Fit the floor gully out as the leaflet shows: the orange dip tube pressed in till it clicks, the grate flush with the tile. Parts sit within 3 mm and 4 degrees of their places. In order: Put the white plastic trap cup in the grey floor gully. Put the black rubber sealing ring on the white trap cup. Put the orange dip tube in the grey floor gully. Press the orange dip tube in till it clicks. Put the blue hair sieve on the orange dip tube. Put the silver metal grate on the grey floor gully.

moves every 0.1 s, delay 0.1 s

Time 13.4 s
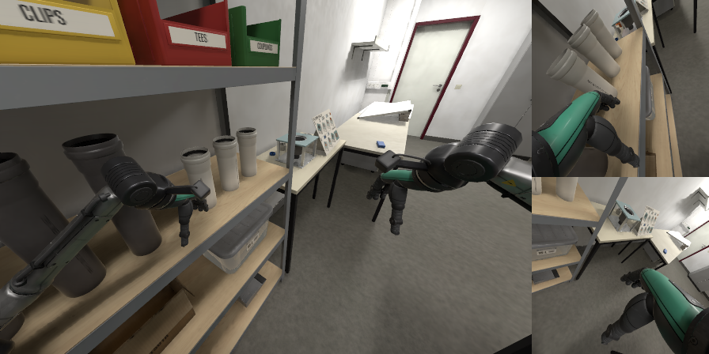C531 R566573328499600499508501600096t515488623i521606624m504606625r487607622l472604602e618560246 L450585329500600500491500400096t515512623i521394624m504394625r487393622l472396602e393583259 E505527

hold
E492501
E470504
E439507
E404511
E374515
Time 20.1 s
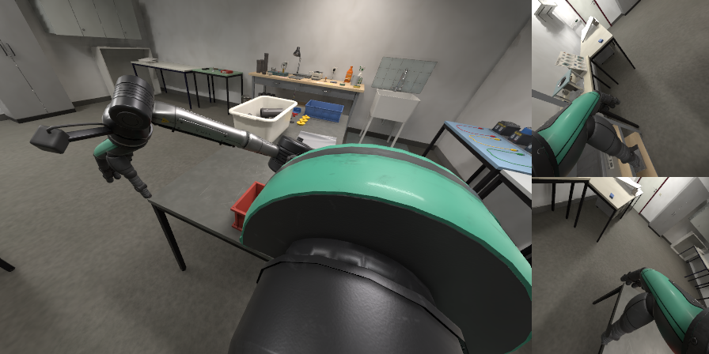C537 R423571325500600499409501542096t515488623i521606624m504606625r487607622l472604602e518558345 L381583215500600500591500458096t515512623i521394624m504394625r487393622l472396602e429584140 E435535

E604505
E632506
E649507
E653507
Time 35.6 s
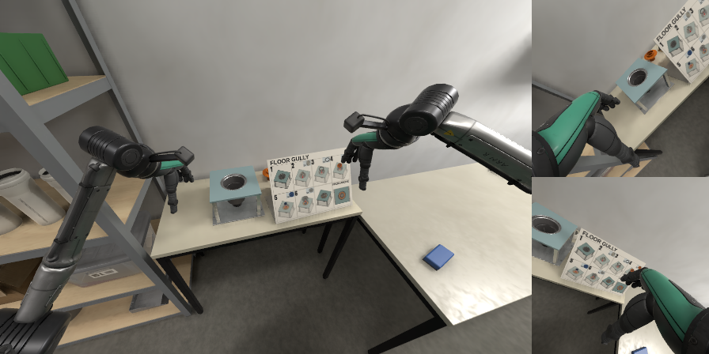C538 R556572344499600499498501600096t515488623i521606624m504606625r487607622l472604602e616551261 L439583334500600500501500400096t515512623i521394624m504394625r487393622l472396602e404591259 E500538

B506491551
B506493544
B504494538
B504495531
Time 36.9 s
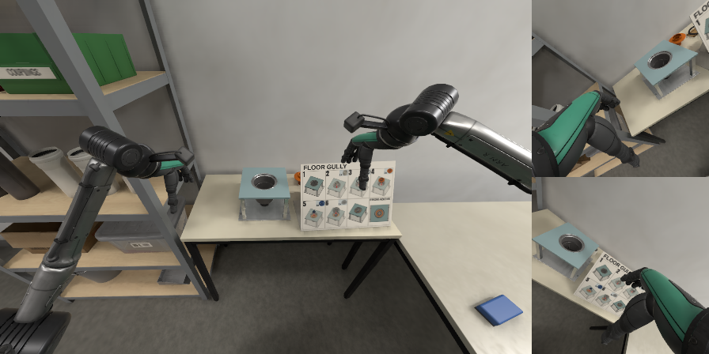C538 R556572344499600499498501600096t515488623i521606624m504606625r487607622l472604602e616551264 L439583334500600500501500400096t515512623i521394624m504394625r487393622l472396602e404591257 E500538

E501521
E501550
E500578
E500590
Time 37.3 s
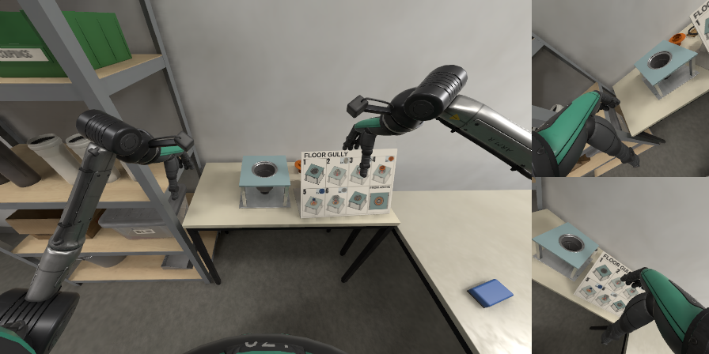C544 R556569344499600499498501600096t515488623i521606624m504606625r487607622l472604602e616549265 L440581335500600500501500400096t515512623i521394624m504394625r487393622l472396602e404588259 E500544

E500578
E500550
hold
hold
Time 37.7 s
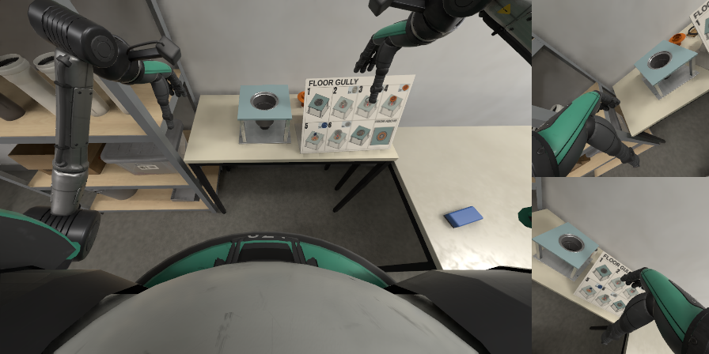C561 R556563349499600499498501600096t515488623i521606624m504606625r487607622l472604602e616542269 L439574340500600500501500400096t515512623i521394624m504394625r487393622l472396602e404582263 E500561

hold
hold
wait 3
B503499500
B508497500
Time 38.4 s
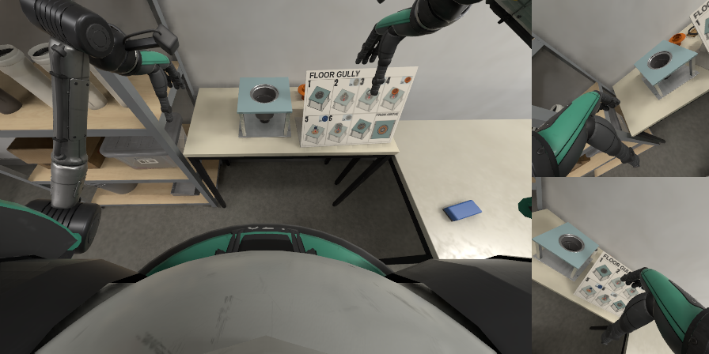C562 R556562349499600499498501600096t515488623i521606624m504606625r487607622l472604602e616542270 L439574340500600500501500400096t515512623i521394624m504394625r487393622l472396602e404581263 E500562

B513494501
B517492501
B522490500
B527489500
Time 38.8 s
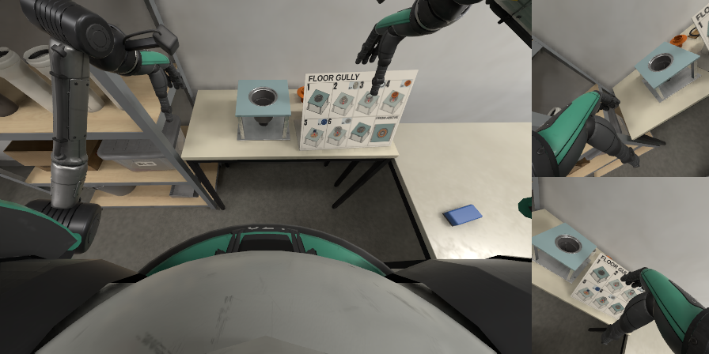C562 R556562349499600500498500600096t515488623i521606624m504606625r487607622l472604602e615542269 L439574340500600500501500400096t515512623i521394624m504394625r487393622l472396602e403581262 E500562

B530487500
B533486501
B537484500
B541483501
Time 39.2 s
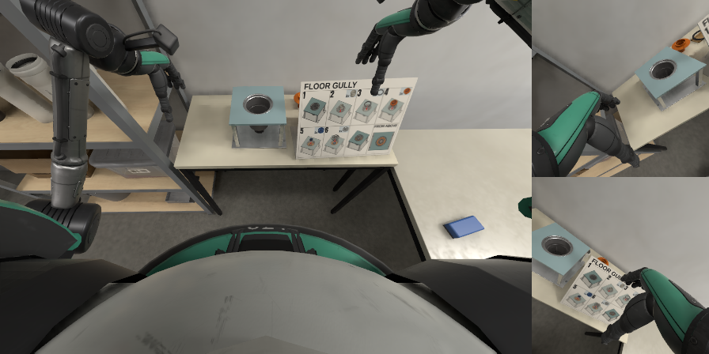C562 R556562349499600500498500600096t515488623i521606624m504606625r487607622l472604602e615542268 L439574340500600500501500400096t515512623i521394624m504394625r487393622l472396602e403581262 E500562

B543482500
B544481501
B546480500
B547480501
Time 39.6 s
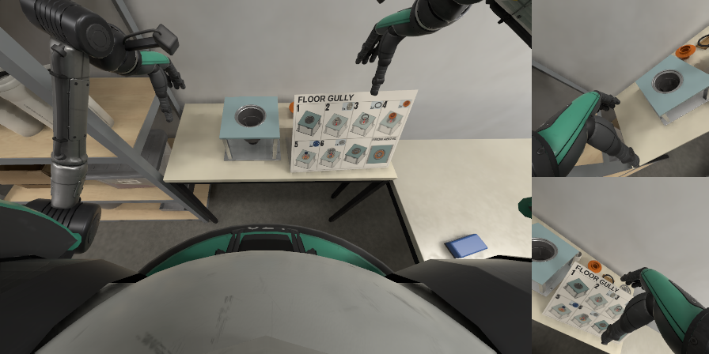C562 R556562349499600499498501600096t515488623i521606624m504606625r487607622l472604602e615542267 L439574340500600500501500400096t515512623i521394624m504394625r487393622l472396602e403581261 E500562

B547480501
B547480501
B547480500
B545481500
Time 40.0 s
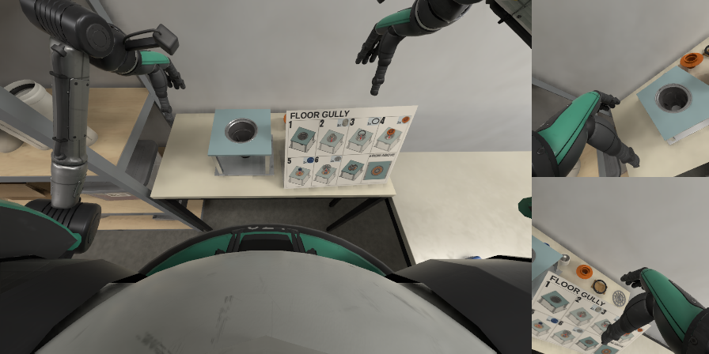C562 R556562349499600499498501600096t515488623i521606624m504606625r487607622l472604602e615542267 L439574340500600500501500400096t515512623i521394624m504394625r487393622l472396602e403581261 E500562

B543481501
B542482501
B540483500
B536485500
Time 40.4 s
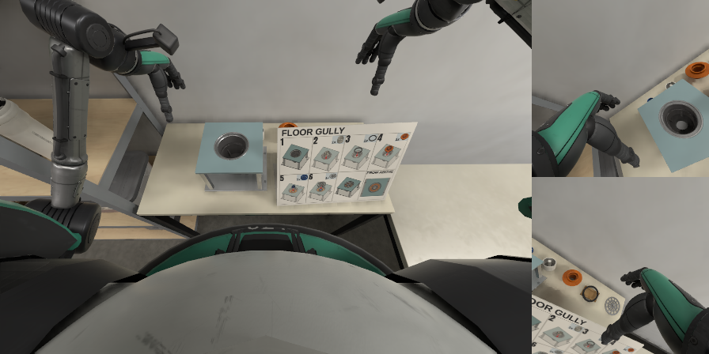C562 R556562349499600499498501600096t515488623i521606624m504606625r487607622l472604602e615542268 L439574340500600500501500400096t515512623i521394624m504394625r487393622l472396602e403581261 E500562

B532486501
B529488501
B525489500
B520491500
